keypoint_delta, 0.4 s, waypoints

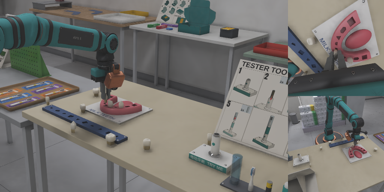R -145 529 1435, 0 100 0, 83 0 55, 12. Camera 1404, 1 34 94, 100 -2 0

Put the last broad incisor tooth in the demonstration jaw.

R501504501503500502496500497
